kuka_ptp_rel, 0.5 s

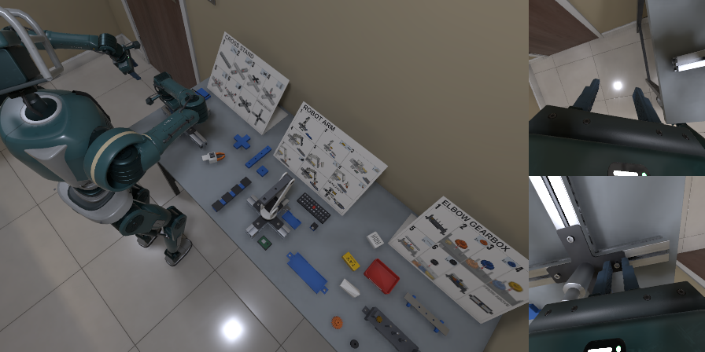R joints 78 2 -106 72 -97 71 -94, 453 44 62, 0 0 -100, 22 98 0, 19. L joints 78 60 -90 110 -117 73 13, 494 276 169, 34 4 -94, -62 -74 -26, 60. Torso joints 466. Base. Camera -97 -740 1158, 41 20 -89, 53 -85 5

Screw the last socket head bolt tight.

R: PTP_REL {A1 0.55, A2 -0.11, A3 -0.86, A4 -0.10, A5 0.91, A6 -0.60, A7 -34.79}
R: GRIP(0.5)
